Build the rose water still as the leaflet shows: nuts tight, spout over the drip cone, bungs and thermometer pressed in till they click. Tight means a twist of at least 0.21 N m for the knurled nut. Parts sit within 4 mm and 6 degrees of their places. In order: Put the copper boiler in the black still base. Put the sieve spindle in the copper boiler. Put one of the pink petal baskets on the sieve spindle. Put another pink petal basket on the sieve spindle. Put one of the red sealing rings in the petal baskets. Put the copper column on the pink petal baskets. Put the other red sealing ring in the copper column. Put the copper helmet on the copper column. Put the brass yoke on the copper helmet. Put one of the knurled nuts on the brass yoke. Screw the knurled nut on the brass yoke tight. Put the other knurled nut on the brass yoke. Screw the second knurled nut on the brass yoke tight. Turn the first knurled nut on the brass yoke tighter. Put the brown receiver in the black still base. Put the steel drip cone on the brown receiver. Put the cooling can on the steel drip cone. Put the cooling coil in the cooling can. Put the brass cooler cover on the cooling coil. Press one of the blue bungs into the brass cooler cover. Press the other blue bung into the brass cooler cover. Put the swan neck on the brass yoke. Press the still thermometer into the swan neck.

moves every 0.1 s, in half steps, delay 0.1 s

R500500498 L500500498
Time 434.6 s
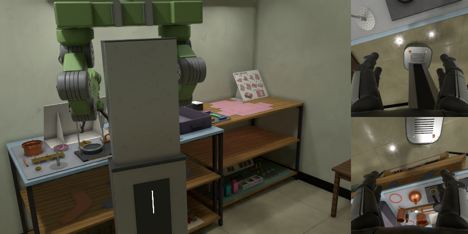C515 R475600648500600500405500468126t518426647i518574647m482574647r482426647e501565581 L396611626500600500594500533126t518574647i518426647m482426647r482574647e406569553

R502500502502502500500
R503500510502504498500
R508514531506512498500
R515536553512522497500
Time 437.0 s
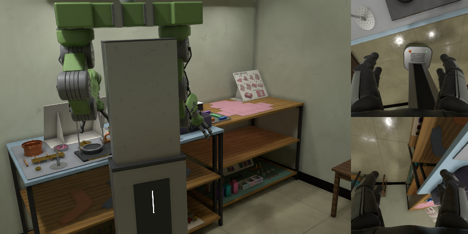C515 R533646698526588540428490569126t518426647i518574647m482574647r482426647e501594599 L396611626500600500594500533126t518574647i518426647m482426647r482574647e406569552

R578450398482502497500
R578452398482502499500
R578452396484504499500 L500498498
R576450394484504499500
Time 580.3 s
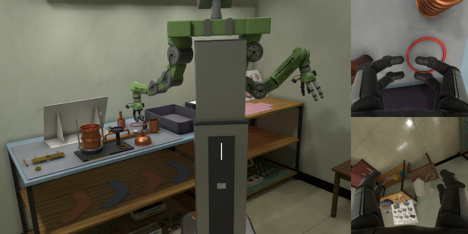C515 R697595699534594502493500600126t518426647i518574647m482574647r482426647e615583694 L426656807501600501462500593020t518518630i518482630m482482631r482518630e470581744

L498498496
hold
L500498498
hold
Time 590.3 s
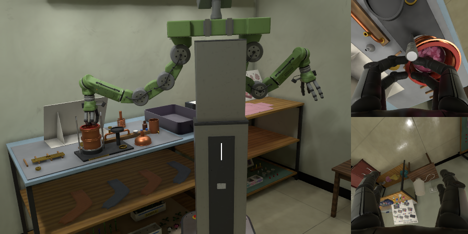C515 R696594699534594502493500600126t518426647i518574647m482574647r482426647e615583694 L373625690500600503494503400004t518511630i518491631m482490631r482510630e447586691

hold
L502498498
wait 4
Lt500499500i500502499m500502499r500497499
L504498498500498502500t500499500i500501500m500501500r500499500
L504498498500500502500t500501500i500499500m500499500r500501500
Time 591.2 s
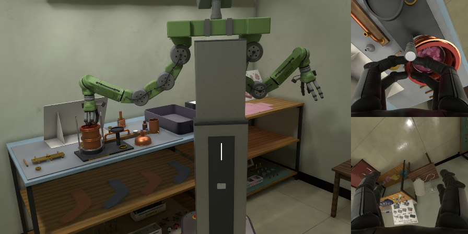C515 R696594699534594502493500600126t518426647i518574647m482574647r482426647e615583694 L373625690500600503494503400005t518511630i518491631m482490631r482510631e447586691

L502498500t500502500i500498500m500498500r500502500
Lt500503500i500497500m500497500r500503500
L500496500t500504500i500496500m500496500r500504500
L502482500t500505500i500493500m500493500r500506500
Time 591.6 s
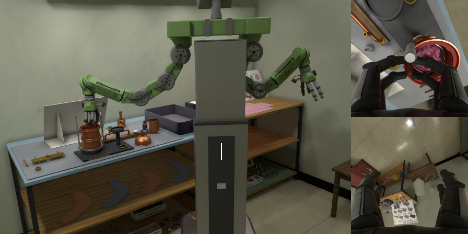C515 R696594699534594502493500600126t518426647i518574647m482574647r482426647e615583694 L373625689499600503493503400009t518514630i518489631m482488631r482512631e447586691

L502464498m500495500
L502454500
L502456498
L502472500
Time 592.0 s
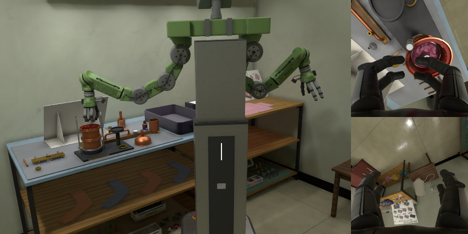C515 R696594699534594502493500600126t518426647i518574647m482574647r482426647e615583694 L373618689499600503493503400019t518518630i518483631m482483631r482517631e446584691

hold
Le500486498
hold
hold
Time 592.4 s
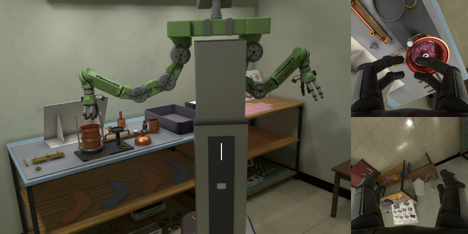C515 R696594699534594502493500600126t518426647i518574647m482574647r482426647e615583694 L373616689499600503493503400020t518518630i518482631m482482631r482518631e445581691

hold
L504478498t500502500i500498500m500497500r500503500
L508458496500500504500t500508501i500492500m500492500r500508500
L524434495499500516500t500513502i500487500m500487500r500513500
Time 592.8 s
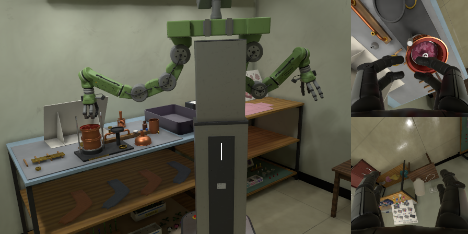C515 R696594699534594502493500600126t518426647i518574647m482574647r482426647e615583694 L373614689498600503493503400022t518519630i518481631m482481631r482519631e446580691

L546426497498502526500t500515505i500483507m500483507r500517507
L568432502498512534500t500514510i500481514m500481514r500518514
L585454511498528534500t500517513i500485513m500485513r500515513
L602486528492546532500t500517511i500483509m500483509r500517509
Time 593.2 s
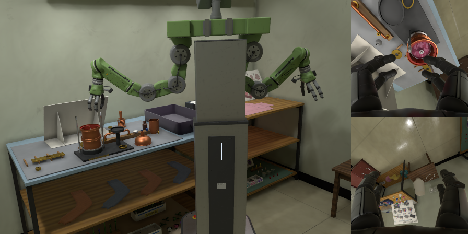C515 R697595699534594503493500600126t518426647i518574647m482574647r482426647e615583694 L383600689479598502488500401060t518537638i518461641m482461641r482539641e457580691

L614512543488560527500t500517506i500482504m500482504r500518504
L617538547485564515500t500519502i500480502m500480502r500520502
L614556543484562501500t500517500i500483500m500483500r500517500
L608574543485558487500
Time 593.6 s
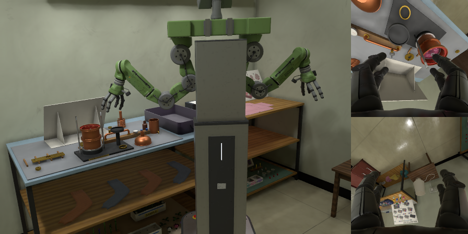C515 R697595699534594502493500600126t518426647i518574647m482574647r482426647e615583694 L405603697464593506451486414105t518560647i518439647m482439647r482561647e483593694

L604586542487554479500
L600592542489554475500
L596592540493552476500
L590590537495550476500
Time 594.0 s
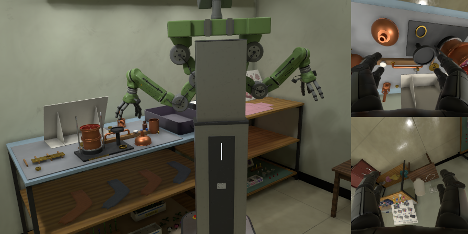C515 R697595699534594502493500600126t518426647i518574647m482574647r482426647e615583694 L427620706479598508420488441120t518568647i518432647m482432647r482568647e504597694

L578584533497546478500
L555564525499532484500
L531542516501518490500
L513520509
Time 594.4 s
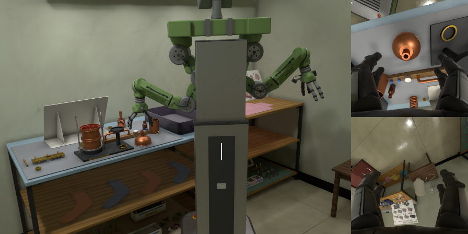C515 R697595699534594502493500600126t518426647i518574647m482574647r482426647e615583694 L441636712495599510406499465120t518568647i518432647m482432647r482568647e515599692

L504508502500502498500
L500500500
hold
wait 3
L498500500
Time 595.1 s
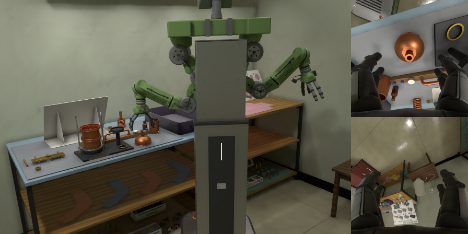C515 R697595699534594502493500600126t518426647i518574647m482574647r482426647e615583694 L442637713496599510406500467120t518568647i518432647m482432647r482568647e516600692

L496502500
hold
hold
Le510454499
Le510454499
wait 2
L500516500
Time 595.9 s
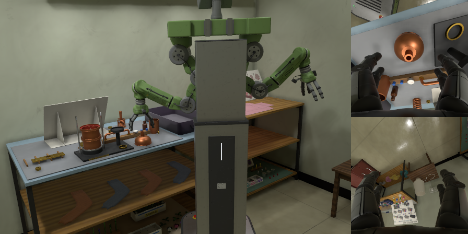C515 R697595699534594502493500600126t518426647i518574647m482574647r482426647e615583694 L442638713496599510406500467120t518568647i518432647m482432647r482568647e515600692

L502534502
L504554500
L502566500
L502570498
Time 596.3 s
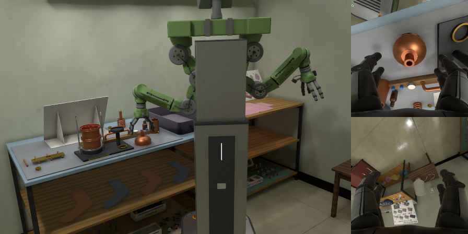C515 R697595699534594502493500600126t518426647i518574647m482574647r482426647e615583694 L443646713497599510406500467120t518568647i518432647m482432647r482568647e517602692

L500564500
L502554500
L502542500
L502524498
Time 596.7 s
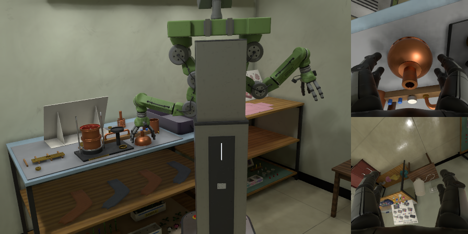C515 R697595699534594502493500600126t518426647i518574647m482574647r482426647e615583694 L443658713497599510406500467120t518568647i518432647m482432647r482568647e519605691

hold
hold
L500500500
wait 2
Lt500496500i500503500m500502500r500497500
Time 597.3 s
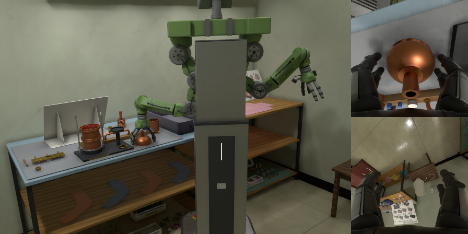C515 R697595699534594502493500600126t518426647i518574647m482574647r482426647e615583694 L443660713496599510406500467120t518568647i518432647m482432647r482568647e520606691

Lt500491500i500509500m500508500r500492500
Lt500488500i500512500m500512500r500488500
L498500500500502500500t500491500i500512500m500511500r500489500
Lt500494500i500510500m500511500r500489500
Lt500504501i500503501m500502501r500497501
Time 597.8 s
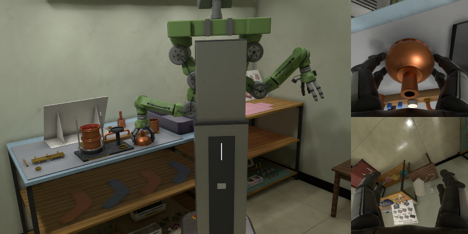C515 R697595699534594502493500600126t518426647i518574647m482574647r482426647e615583694 L443660713496599510405500468097t518557647i518444646m482443647r482557647e520606691

Lt500499502i500511502m500509502r500490502
Lt500493502i500518502m500517502r500482502
Lt500490501i500519501m500518501r500481501
hold
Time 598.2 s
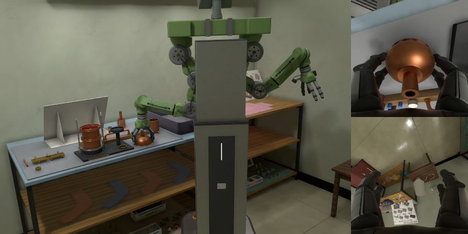C515 R697595699534594502493500600126t518426647i518574647m482574647r482426647e615583694 L443660713496599510405500468094t518557648i518446648m482446648r482556647e520606691

L500496500r500480500
L500480498
L500460500r500480501
L493444510498502500500t500493501
L487440523498506500500
